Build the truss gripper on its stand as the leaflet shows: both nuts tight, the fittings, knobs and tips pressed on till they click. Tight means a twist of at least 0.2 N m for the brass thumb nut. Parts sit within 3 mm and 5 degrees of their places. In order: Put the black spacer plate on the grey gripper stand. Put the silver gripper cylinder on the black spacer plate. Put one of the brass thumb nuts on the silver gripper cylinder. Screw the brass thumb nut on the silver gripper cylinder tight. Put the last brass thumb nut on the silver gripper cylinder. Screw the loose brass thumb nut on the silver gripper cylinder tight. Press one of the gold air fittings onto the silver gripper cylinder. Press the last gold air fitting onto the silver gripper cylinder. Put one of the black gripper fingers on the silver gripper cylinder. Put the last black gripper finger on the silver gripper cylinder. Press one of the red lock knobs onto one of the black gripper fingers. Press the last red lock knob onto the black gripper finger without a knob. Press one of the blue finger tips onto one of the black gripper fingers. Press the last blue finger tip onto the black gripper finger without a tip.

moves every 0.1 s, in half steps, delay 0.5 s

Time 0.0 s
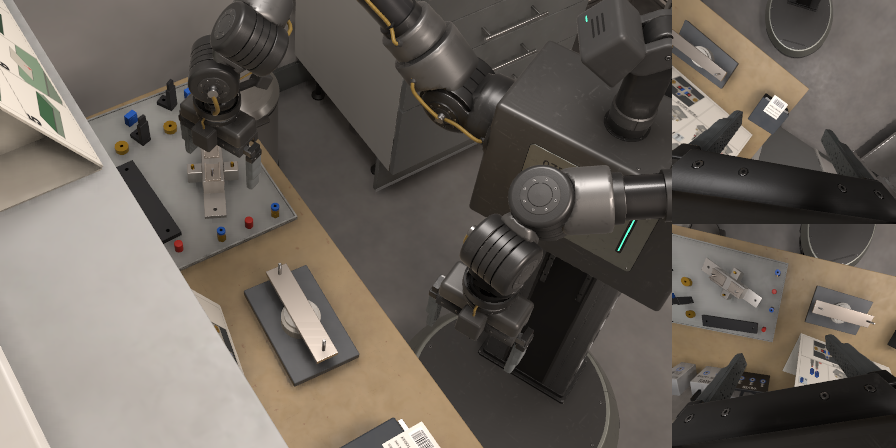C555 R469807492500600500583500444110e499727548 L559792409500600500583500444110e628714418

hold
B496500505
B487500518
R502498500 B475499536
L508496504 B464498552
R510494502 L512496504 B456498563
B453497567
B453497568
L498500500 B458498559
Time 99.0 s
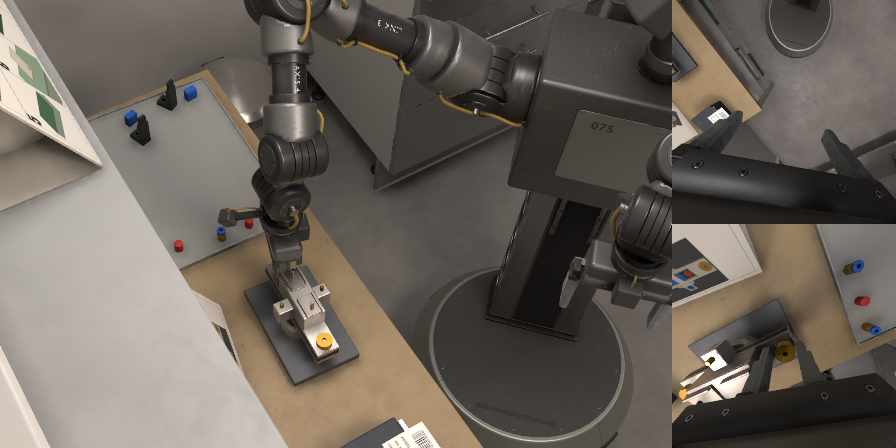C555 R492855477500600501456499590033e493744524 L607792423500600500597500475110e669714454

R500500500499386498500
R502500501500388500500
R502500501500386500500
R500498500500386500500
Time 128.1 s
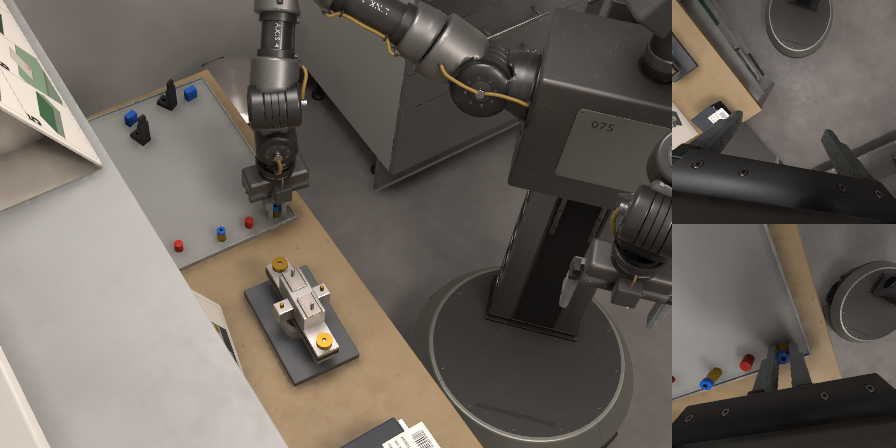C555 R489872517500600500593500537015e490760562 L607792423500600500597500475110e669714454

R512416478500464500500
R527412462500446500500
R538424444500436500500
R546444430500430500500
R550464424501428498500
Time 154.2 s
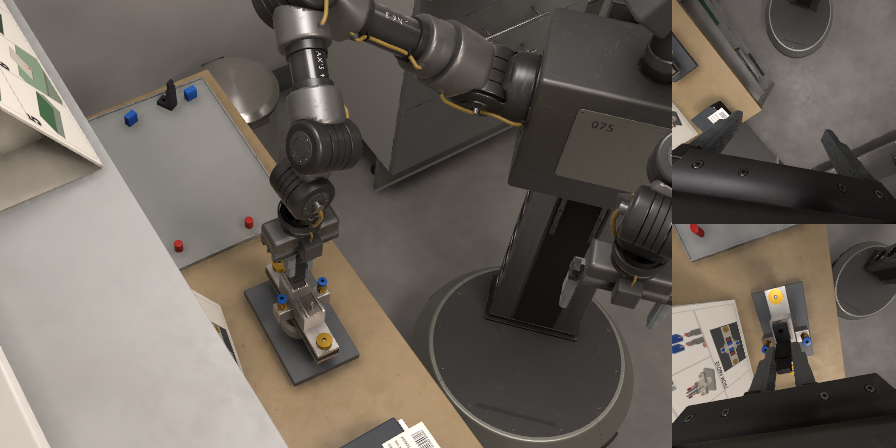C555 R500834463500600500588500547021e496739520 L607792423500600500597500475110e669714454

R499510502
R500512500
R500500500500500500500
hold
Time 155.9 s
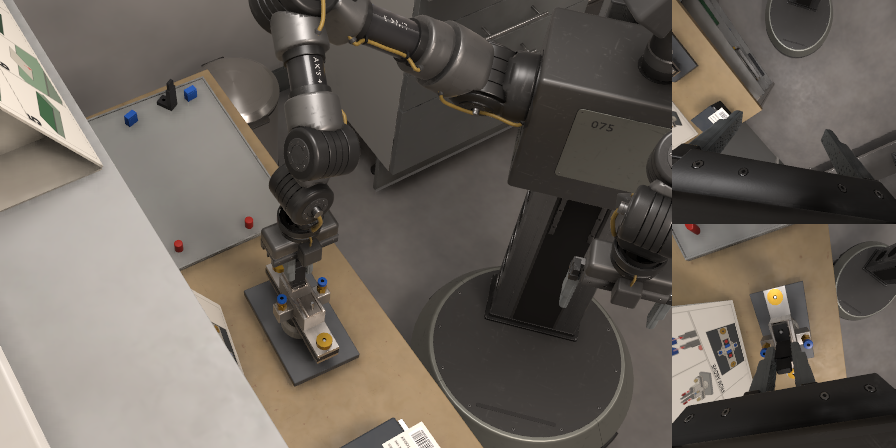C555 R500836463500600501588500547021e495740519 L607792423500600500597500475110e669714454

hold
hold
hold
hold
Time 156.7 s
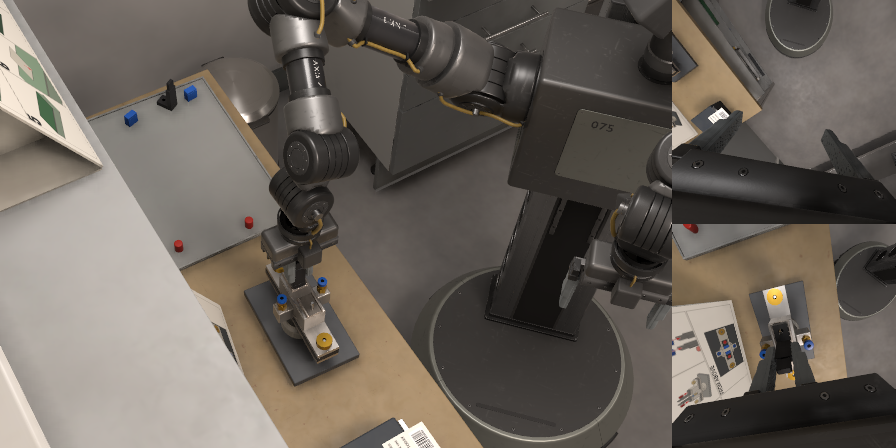C555 R500838463500600501588500547021e495741519 L607792423500600500597500475110e669714454

R500500500500500500500
hold
hold
hold
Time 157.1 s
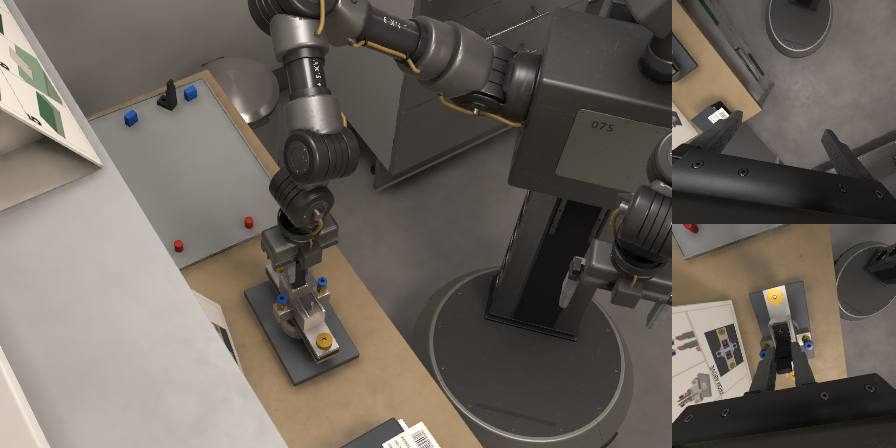C555 R500838463500600501588500547029e495741519 L607792423500600500597500475110e669714454

hold
R500472500
R496446505
R484436529500498500500
R472450559500494500500
R456478583500492500500
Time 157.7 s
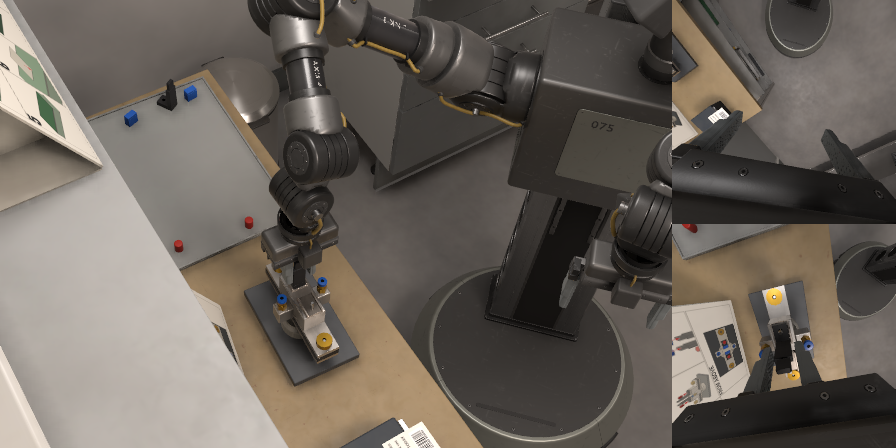C555 R500838463500600501588500547030e495741519 L607792423500600500597500475110e669714454

R449506596500490500506
R445522601500488500500e494522592
R445524601502486501500e502516590
R449522604502484501500e507516587
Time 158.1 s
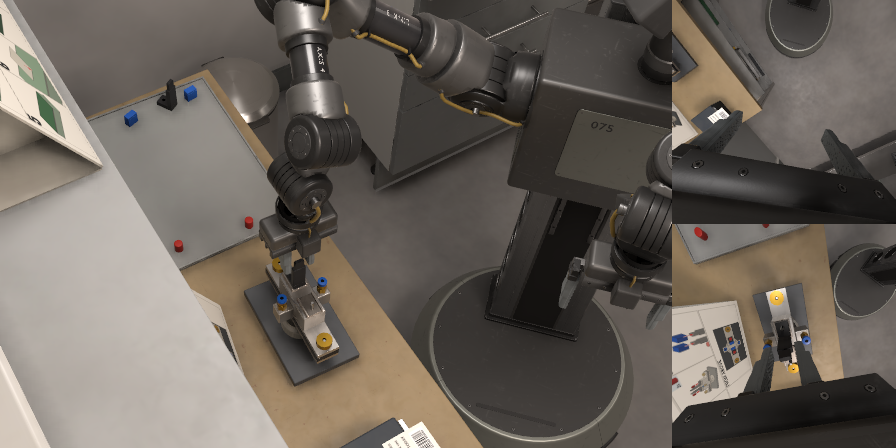C555 R498828466500600501588499548030e496737527 L607792422500600500597500475110e669714454

R451522603502484501500e518504578
R445522603502484501500e525494569
R441522602501484502500e524496563
R443524601499484502500e521504560
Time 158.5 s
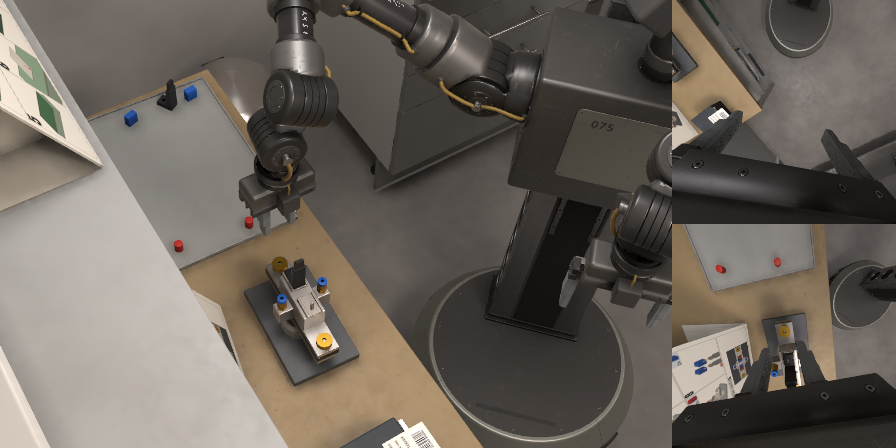C555 R488829485501600500584500554036e495742546 L607792423500600500597500475110e669714454

R446526599500482500500
R445522601502482501500
R445520601501482502500
R447520604501482502500
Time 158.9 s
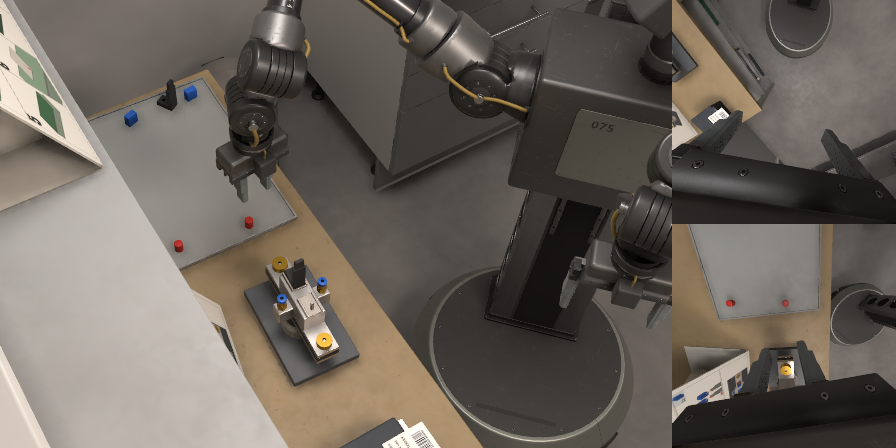C555 R478833505501600500577499563036e498743561 L607792423500600500597500475110e669714454

R447522602500484500500
R447524602500484500500
R445524601501484502500
R446524599501484502500
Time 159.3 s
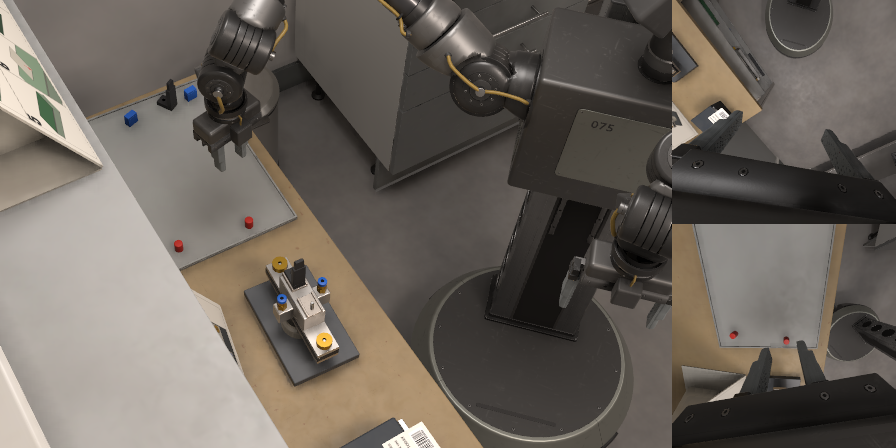C555 R467838525501600500569499572036e502744571 L607792423500600500597500475110e669714454

R446522599501484502500
R447522595500486500500
R448520592500488500500
R453520582500490500500
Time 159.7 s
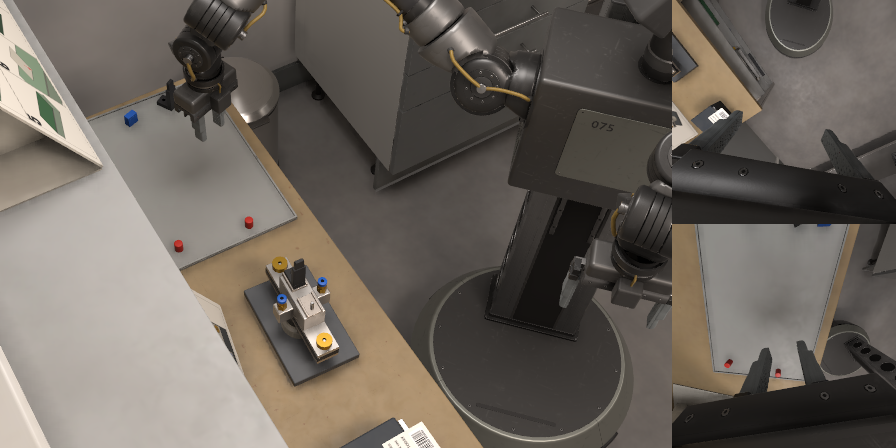C555 R456843545501600500560500580036e504745575 L607792423500600500597500475110e669714454

R460518572501492502500
R467514559501494502500
R475508547
R484504529
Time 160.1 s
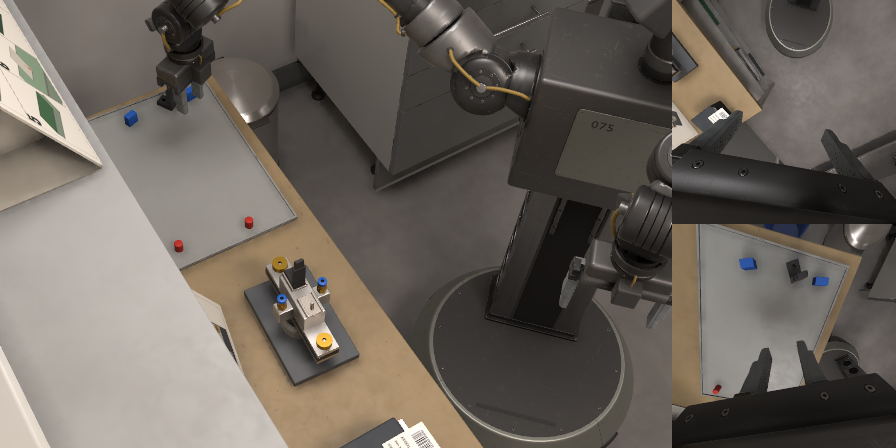C555 R445848565501600500551500586036e501750575 L607792423500600500597500475110e669714454

hold
hold
hold
R500520500500498500500
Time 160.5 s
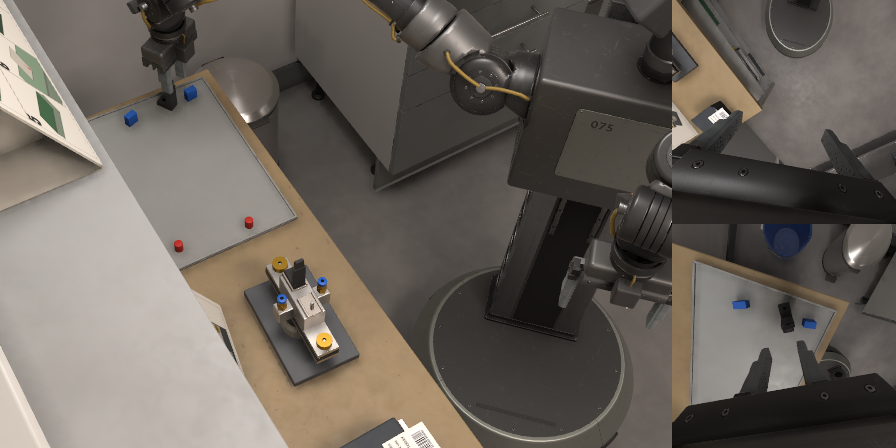C555 R437851579501600500547500588036e497755574 L607792423500600500597500475110e669714454

R500542500
R498556499
R498552499
R498542499
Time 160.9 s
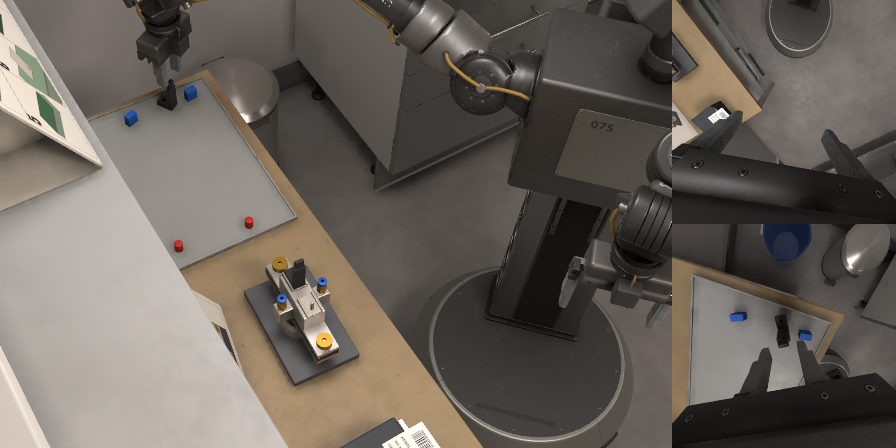C555 R436852581500600500547500589036e497756574 L607792423500600500597500475110e669714454

R502528499
R502514499
hold
hold
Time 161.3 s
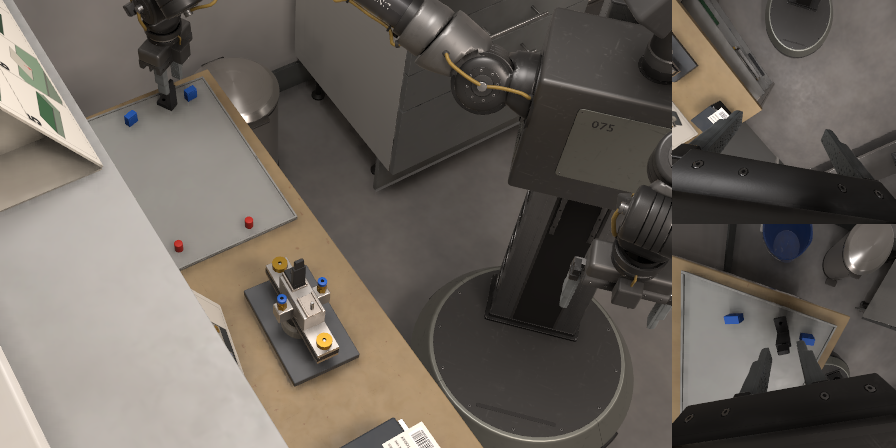C555 R435860581501600500546500589036e494762575 L607792423500600500597500475110e669714454

R500500500
R500500500500500500474
hold
hold
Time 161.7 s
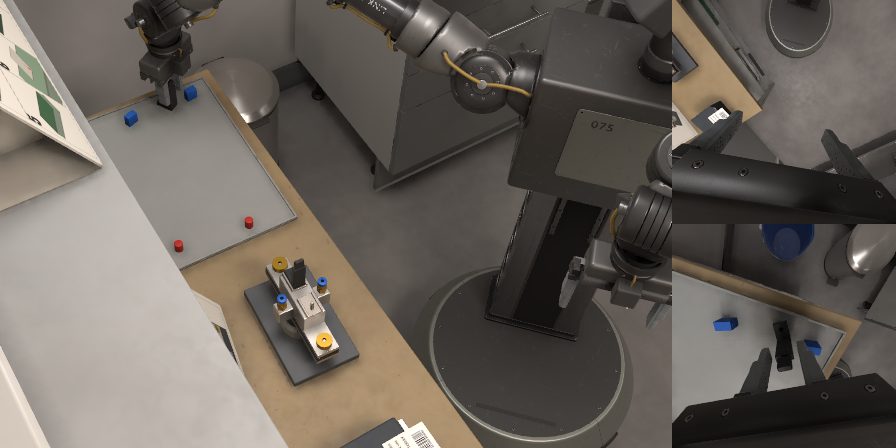C555 R435865581501600500546500589036e494765575 L607792423500600500597500475110e669714454

hold
hold
hold
R506476485
R513456466
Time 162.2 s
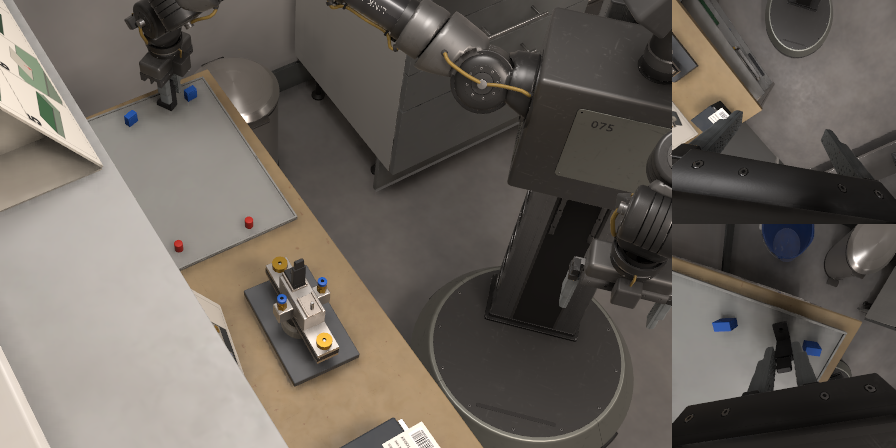C555 R435865581501600500546500589021e494765575 L607792423500600500597500475110e669714454

R525446438
R536450412
R540454399
R540456393500498500500
R542460393500492500500
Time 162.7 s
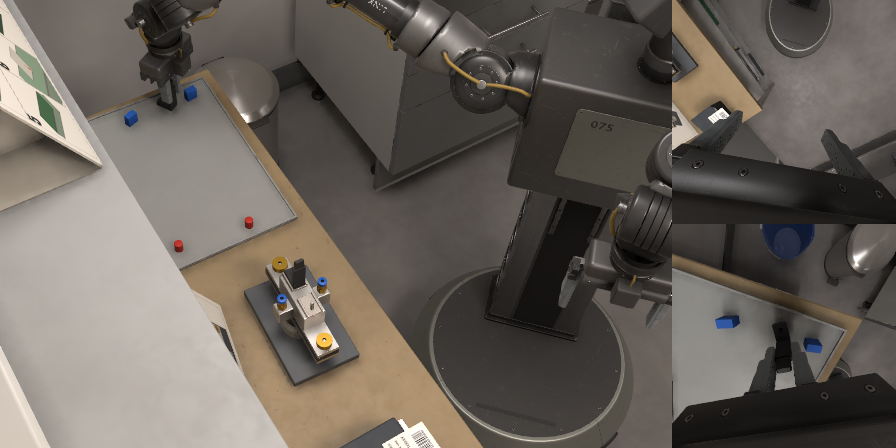C555 R436861578500600500546500589021e495761575 L607792423500600500597500475110e669714454

R543462398500484500500
R543462396498468499500
R541460395499454498500
R541460395499444498500
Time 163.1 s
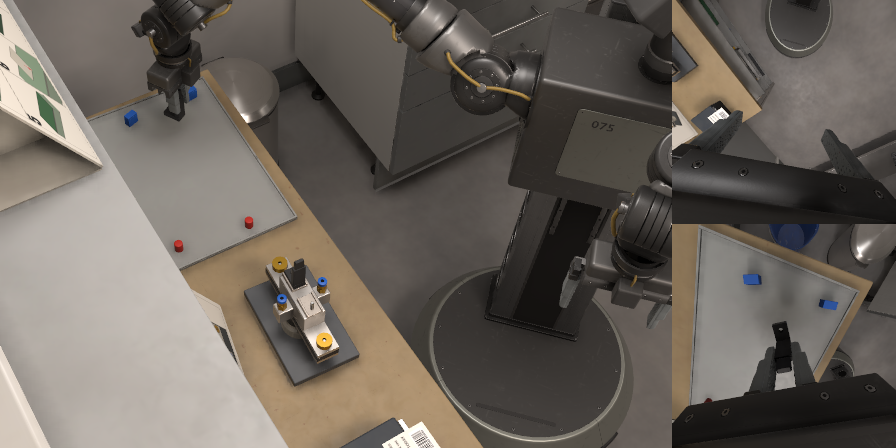C555 R444852559500600501545500589021e499752573 L607792423500600500597500475110e669714454

R542462393498438499500
R542462393498434499500
R542460393500430500500
R541460395500428500500
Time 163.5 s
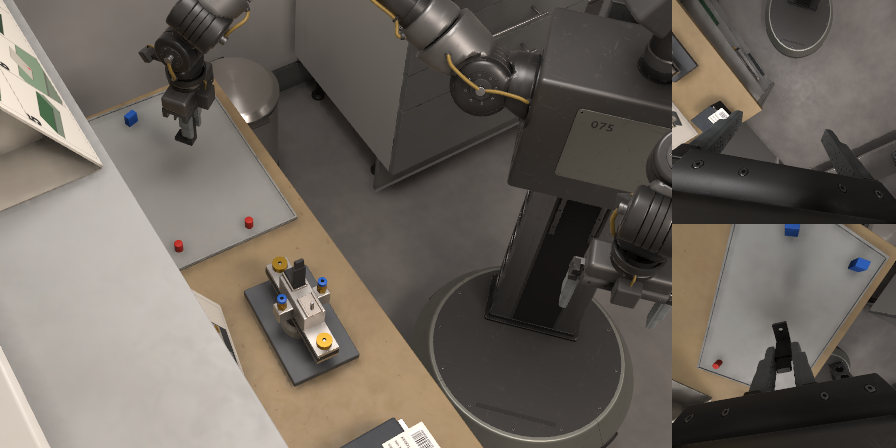C555 R452844539499600501527500596021e500745568 L607792423500600500597500475110e669714454

R543462398498426499500
R545462404499426498500
R548460407499428498500
R551460410500428500500
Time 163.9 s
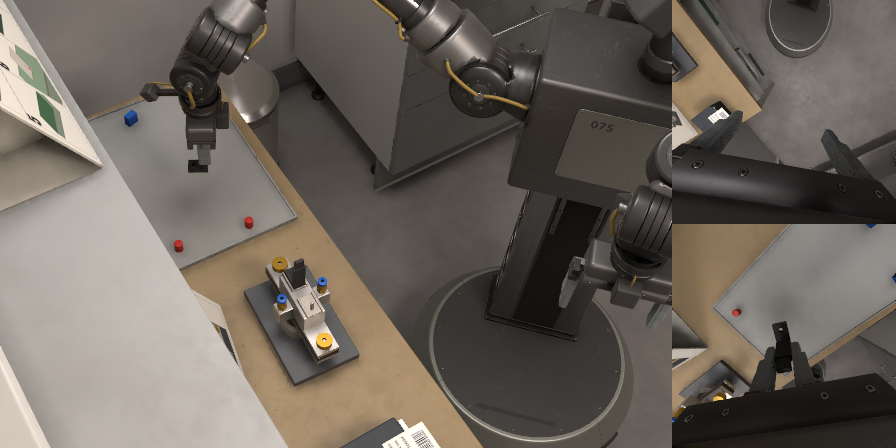C555 R460836518499600500482499598021e500739559 L607792423500600500597500475110e669714454

R555462411498426499500
R559464414498426499500e511482453
R563464414498426499500e503492457
R571462416500428500500e497500458
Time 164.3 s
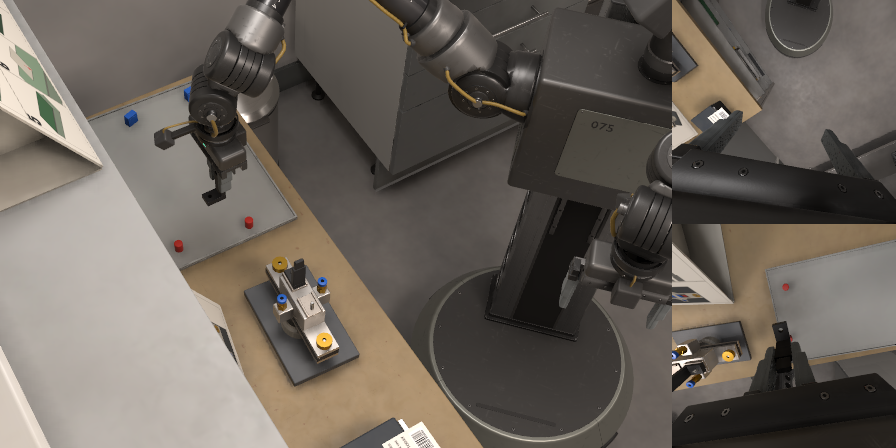C555 R468830500500600500441500581021e501734549 L607792423500600500597500475110e669714454

R578460413500428500500e497502451
R581464414501430498500e500502446
R580474418499434498500e504502441
R568506432499442498500e501506442
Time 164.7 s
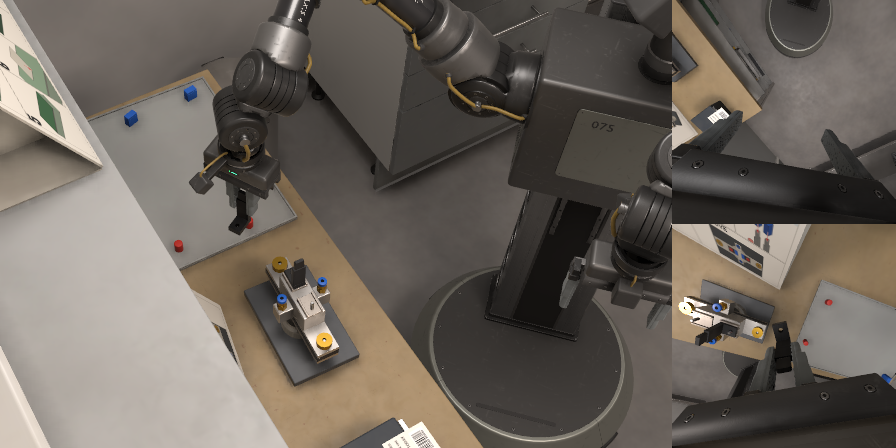C555 R480821480500600500407500536021e504727536 L607792423500600500597500475110e669714454

R556540447498448499500e488522445
R533564470500458500500e472540459
R514570487498468499500
R501560498498478499500
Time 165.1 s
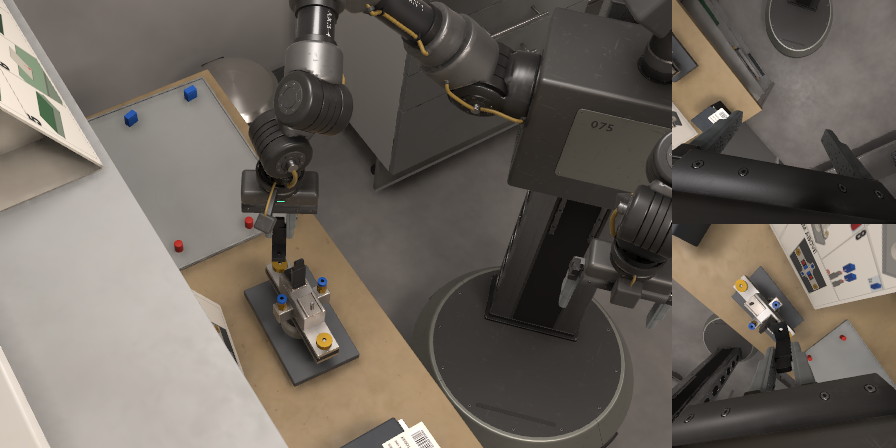C555 R496815464500600500401500487021e505727525 L607792423500600500597500475110e669714454

R499544502498486499500
R502522501500494500500
R504508501
hold
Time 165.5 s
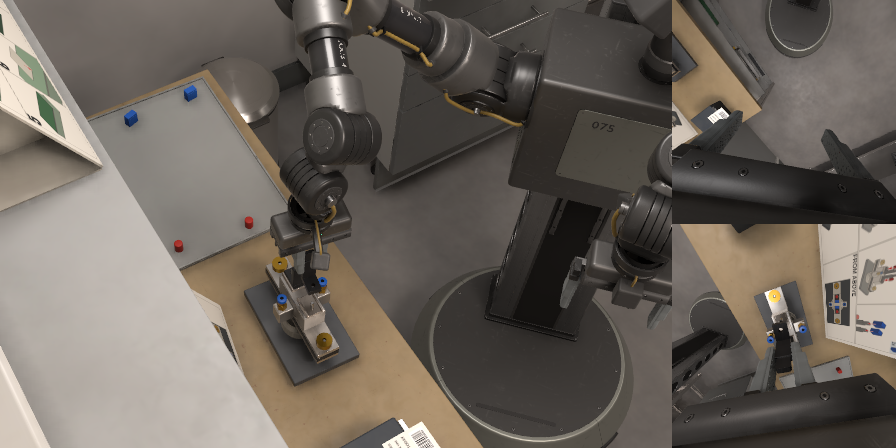C555 R504823456500600500408500460021e503731517 L607792423500600500597500475110e669714454

R500500500
hold
hold
R498502501500502500500
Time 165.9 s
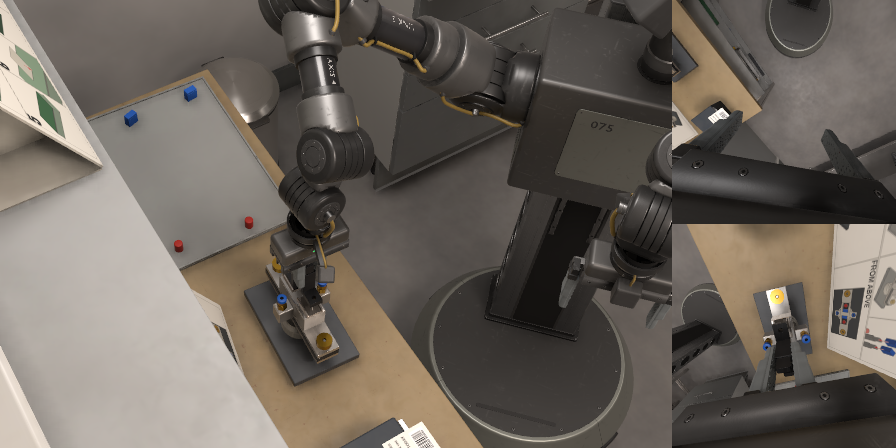C555 R504831456500600500412500452021e499736514 L607792423500600500597500475110e669714454

R498506501500504500500
R498506501
hold
hold
hold
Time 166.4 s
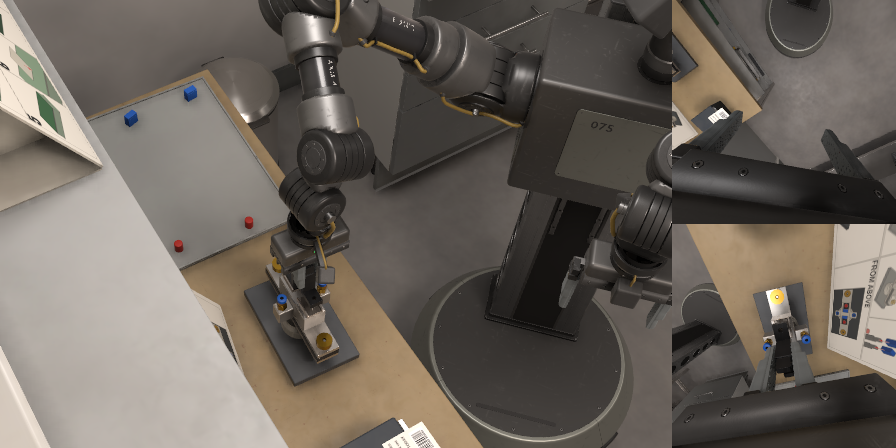C555 R504831456500600500412500452021e499736514 L607792423500600500597500475110e669714454

hold
hold
R499498502
hold
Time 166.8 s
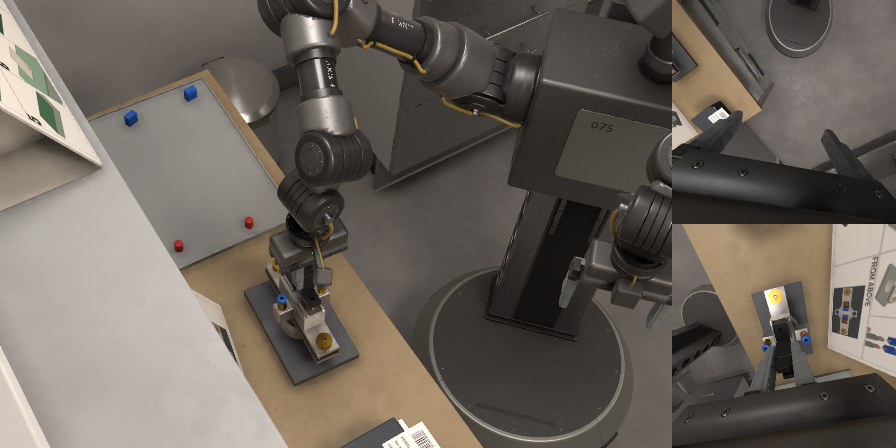C555 R503832456500600500411500454021e499737514 L607792423500600500597500475110e669714454

hold
R502500501
hold
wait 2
R499500502500498500500
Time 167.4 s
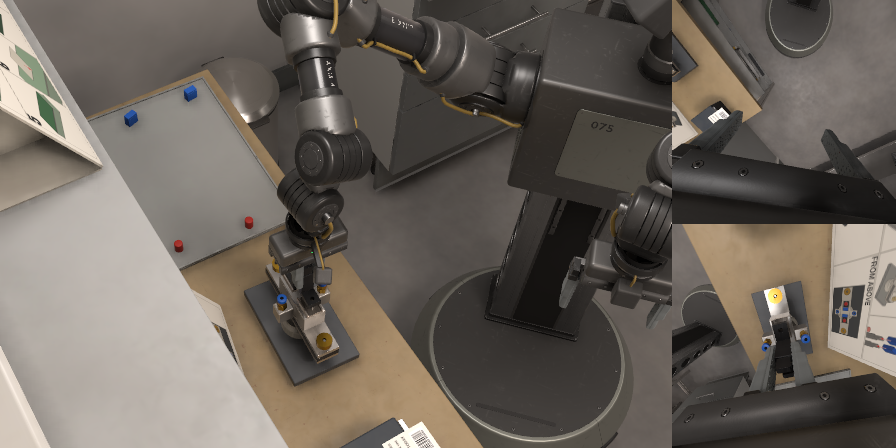C555 R503832457500600500411500454021e499737514 L607792423500600500597500475110e669714454

R499504502
R499508502
R500512500
R501512498
R502514501
R502514501
R500512500
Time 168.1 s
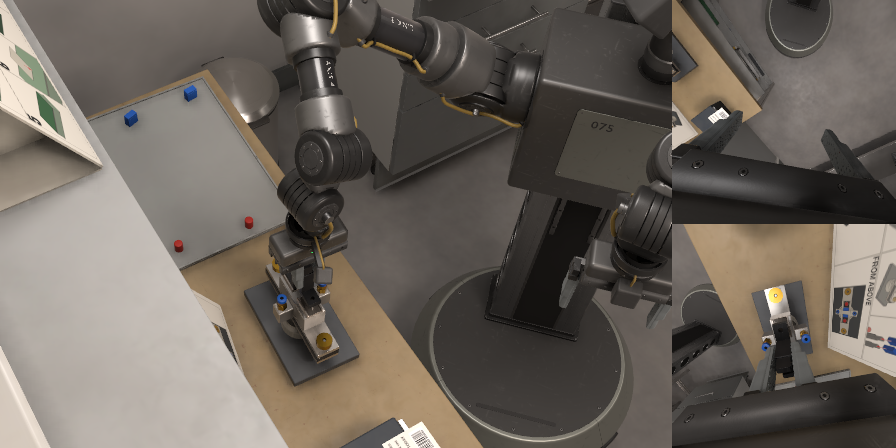C555 R503832457500600500412500453021e498737514 L607792423500600500597500475110e669714454

R500512500
R500512500
R502514501
R500510500
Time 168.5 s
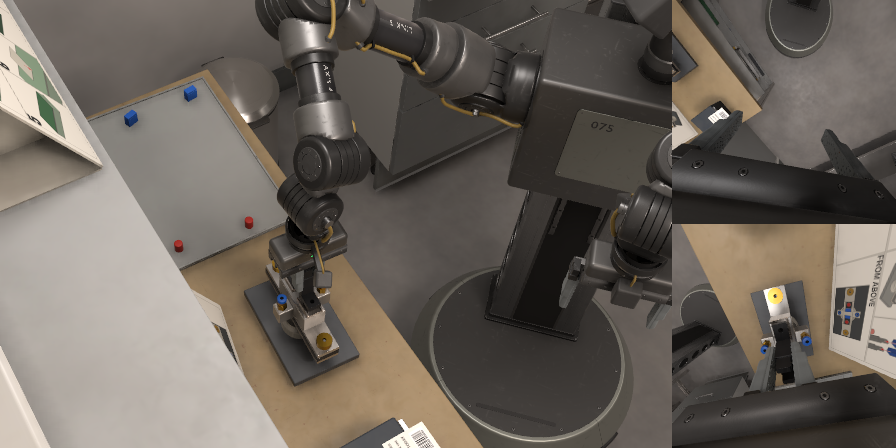C555 R503835457500600500412500453021e498738513 L607792423500600500597500475110e669714454

R500500500
hold
hold
hold
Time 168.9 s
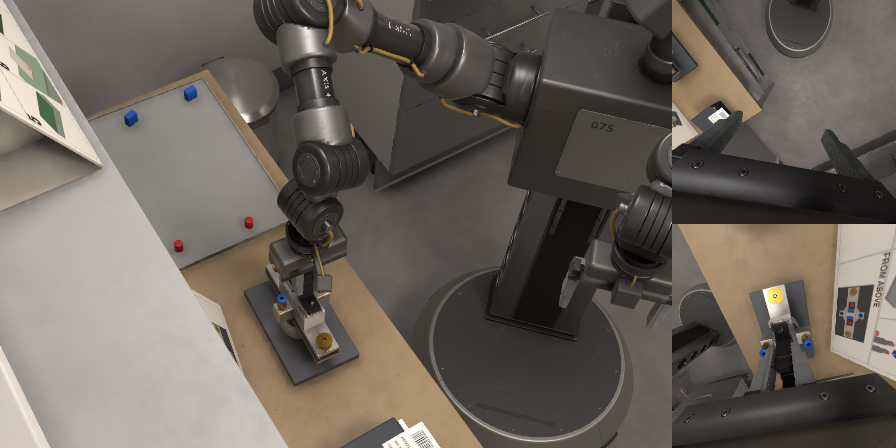C555 R503838457500600500412500453021e497739512 L607792423500600500597500475110e669714454

hold
hold
R500500500500500500515
R500500500500500500509
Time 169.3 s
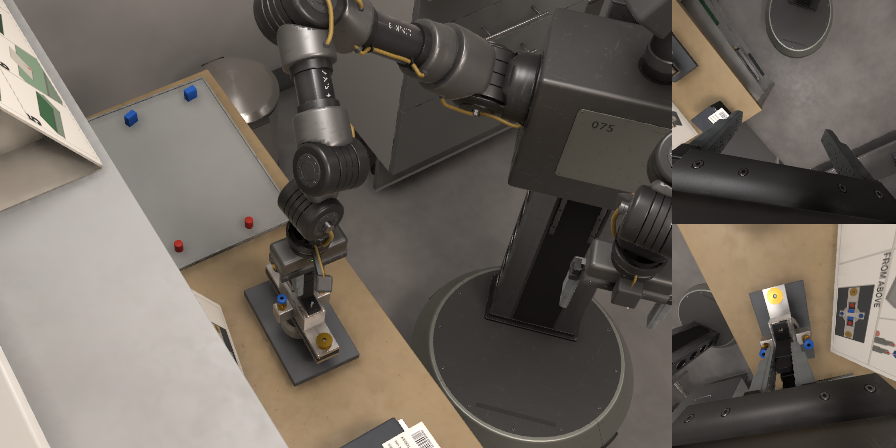C555 R503838457500600500412500453021e497739513 L607792423500600500597500475110e669714454

hold
hold
hold
hold
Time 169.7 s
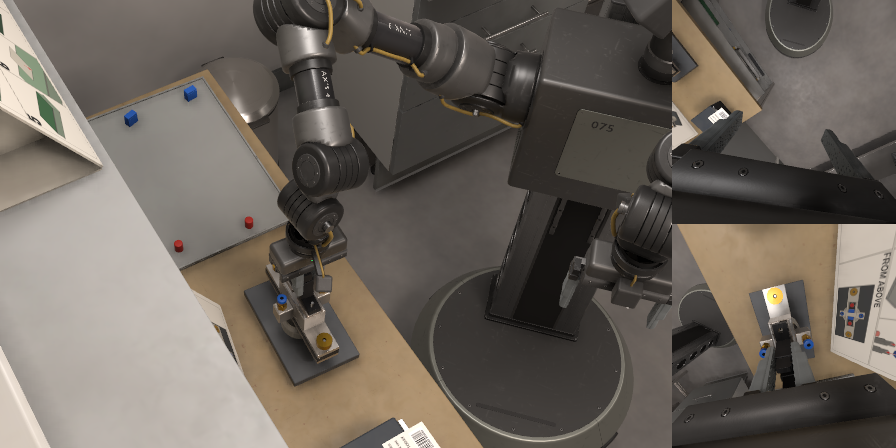C555 R503838457500600500412500453021e497739513 L607792423500600500597500475110e669714454

R500474500
R498446501
R492422512
R488420530
R473452559
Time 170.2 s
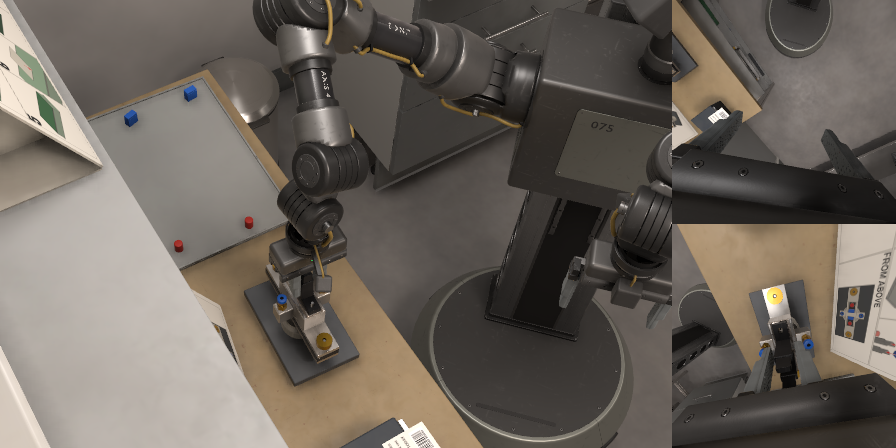C555 R503838457500600500412500453030e497739513 L607792423500600500597500475110e669714454

R463494583
R455526596
R454538593
R454546593e475544582
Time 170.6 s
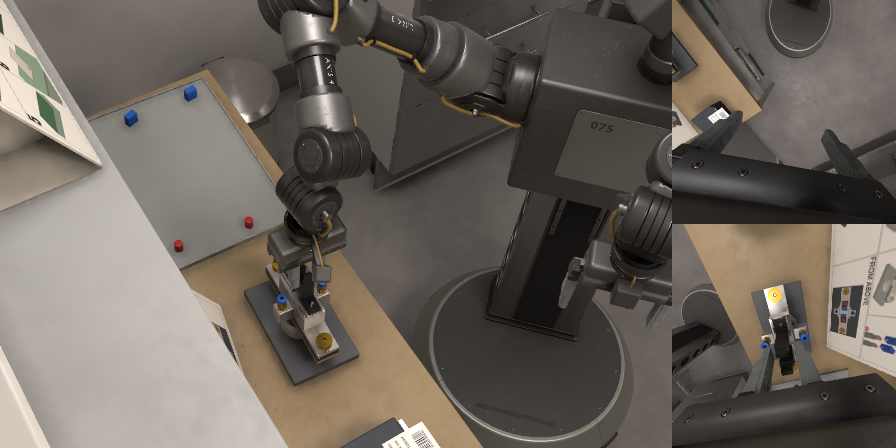C555 R502827458500600499412500453030e500733519 L607792422500600500597500475110e669714454

R456548594e486536581
R456544594e494534581
R456542594
R454546591
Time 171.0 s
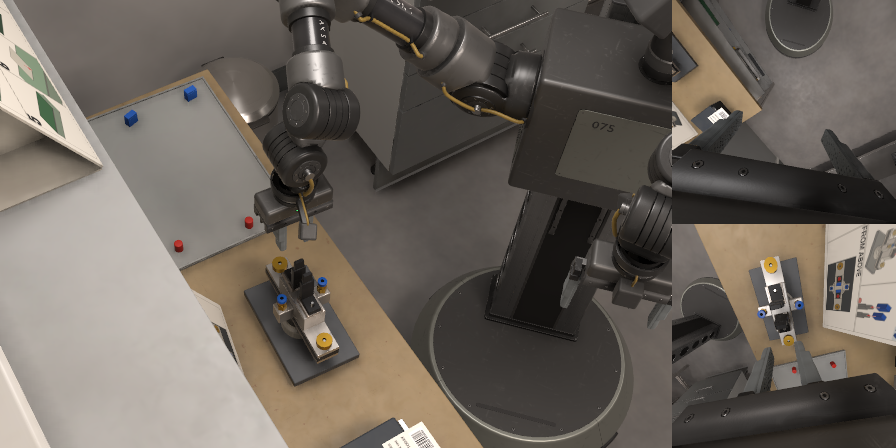C555 R495825474500600499412500453030e495739537 L607792423500600500597500475110e669714454

R458554586
R470568571
R481578553
R489582532
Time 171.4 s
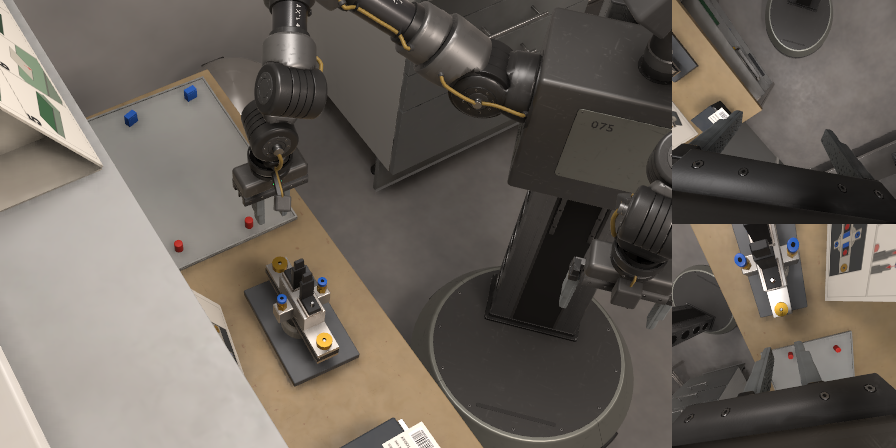C555 R486834492500600499412500453030e493747553 L607792423500600500597500475110e669714454

R492576514
R497564503
R498550499
R500528500
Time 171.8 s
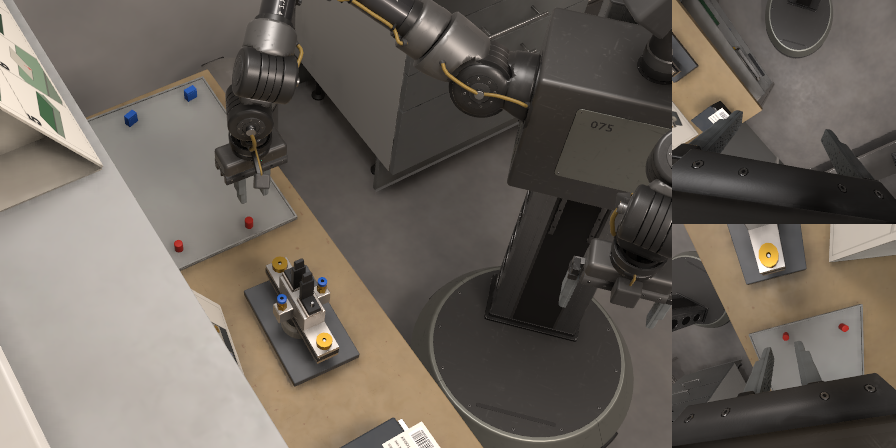C555 R479846508501600499412500453030e493754563 L607792423500600500597500475110e669714454

hold
hold
hold
hold
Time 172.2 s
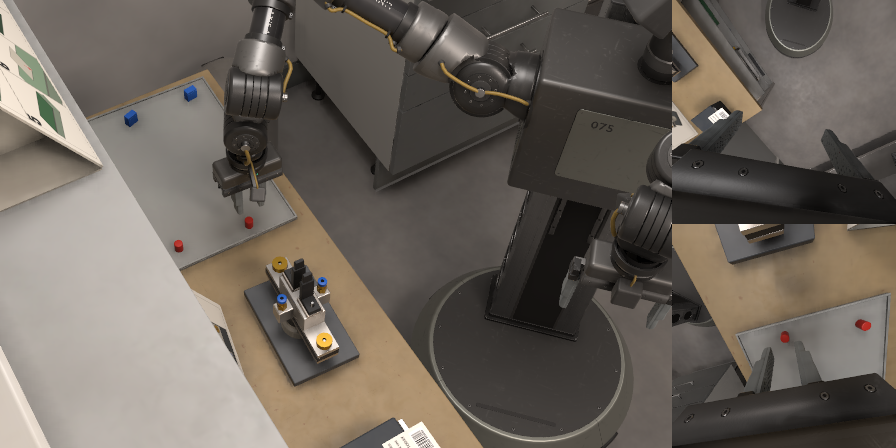C555 R477861511500600500412500453030e489761562 L607792423500600500597500475110e669714454

R499520502
R498540501
R499546502
R498536499
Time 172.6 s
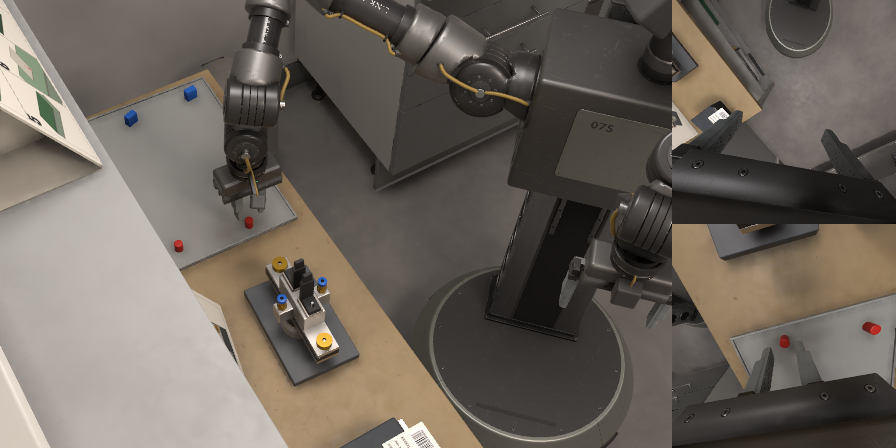C555 R477863511500600500412500453030e489762562 L607792423500600500597500475110e669714454

R499520502
R500508500
hold
hold
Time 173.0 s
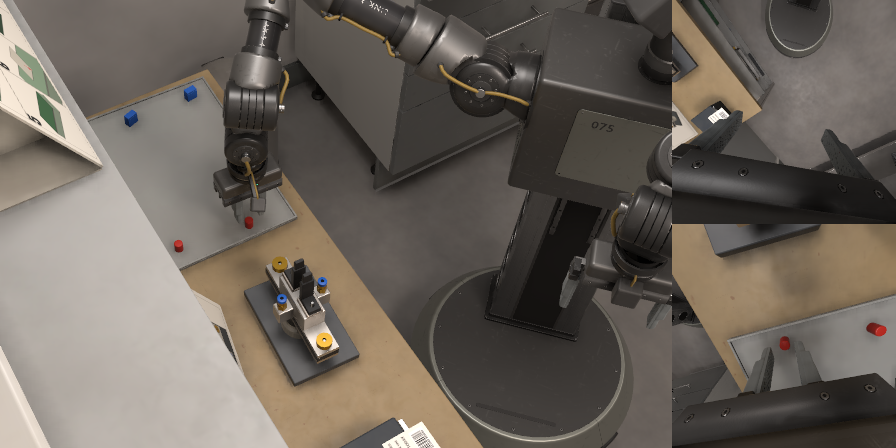C555 R477868511500600500412500453030e487765561 L607792423500600500597500475110e669714454

R500500500502500501477
hold
R500500500500500500500
hold
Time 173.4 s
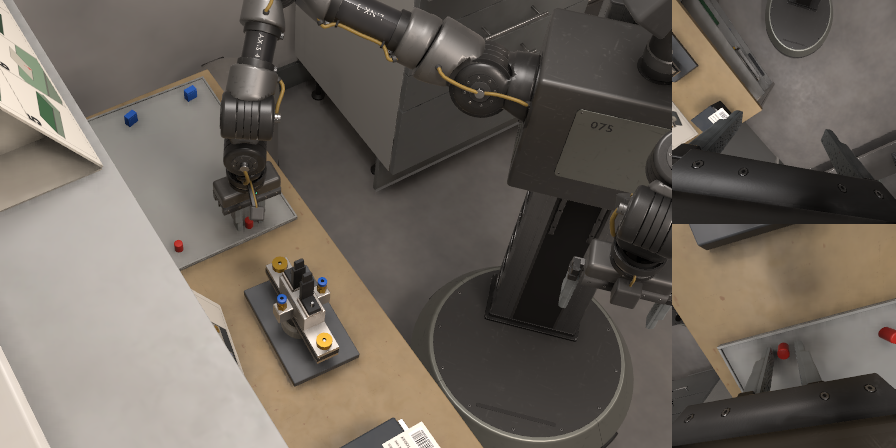C555 R477872511500600500412500453030e487767560 L607792423500600500597500475110e669714454

hold
hold
hold
hold
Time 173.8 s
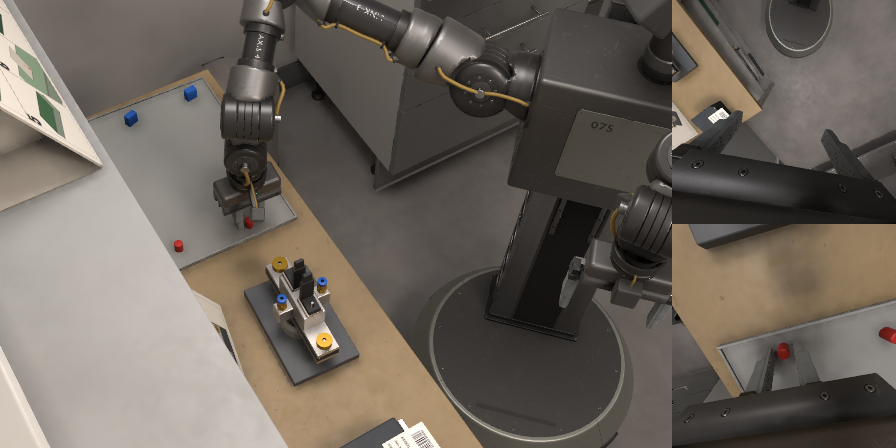C555 R477872511500600501412500453015e487767560 L607792423500600500597500475110e669714454

R505470495
R511442489
R529424469
R550426447
R562436432e490496462
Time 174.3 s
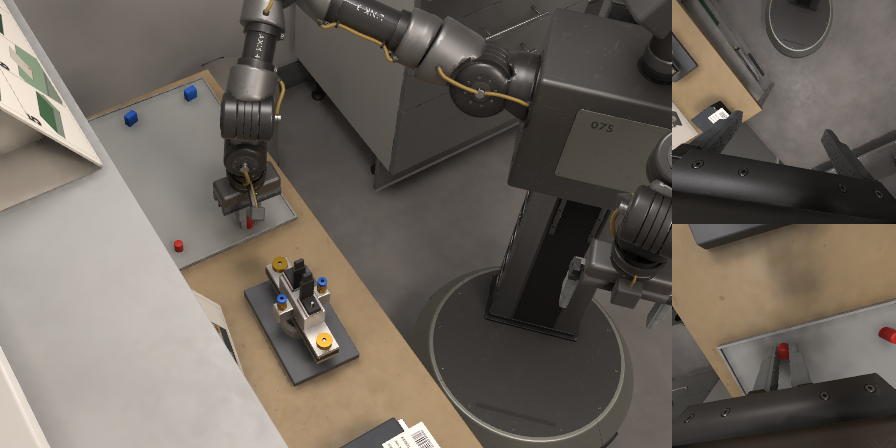C555 R477872511500600500412500453015e487767560 L607792423500600500597500475110e669714454

R568448425e492474438
R575454421e497452418
R581452416e505442406
R583452415e514436404
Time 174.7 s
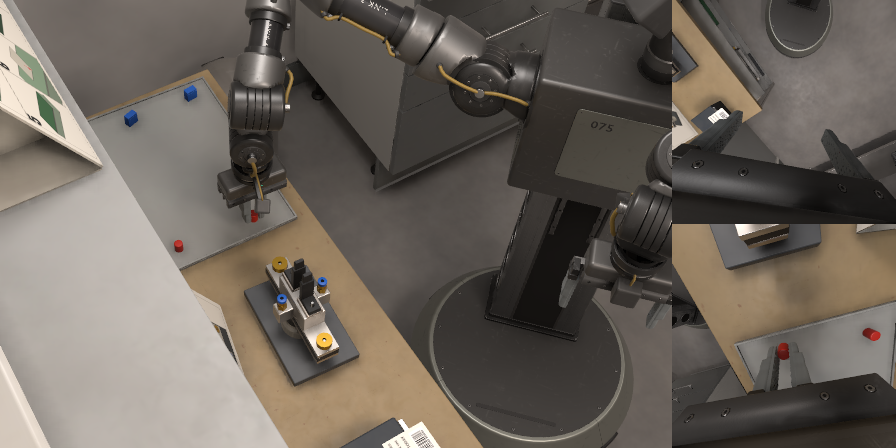C555 R480861507500600500412499453015e488763561 L607792423500600500597500475110e669714454

R581454416
R576456413
R573456408e538442400
R565454406e542450406
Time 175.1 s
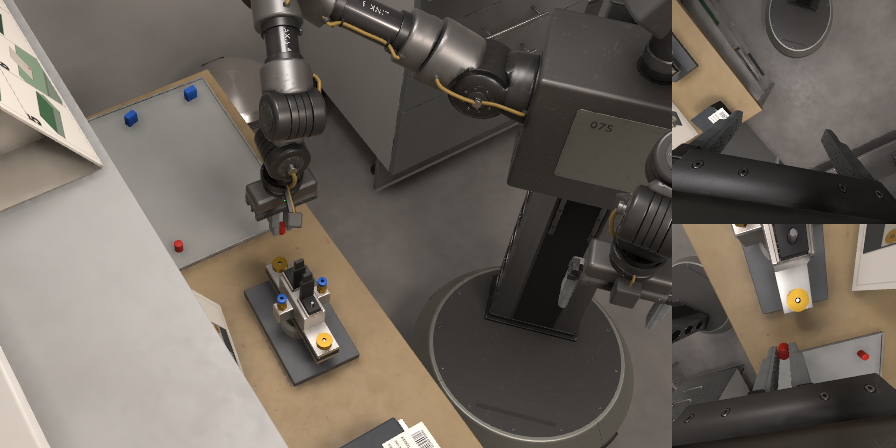C555 R496849490499600501412500453015e487755545 L607792423500600500597500475110e669714454

R550454408e545456419
R515462413e537470433
R477476423
R449498443
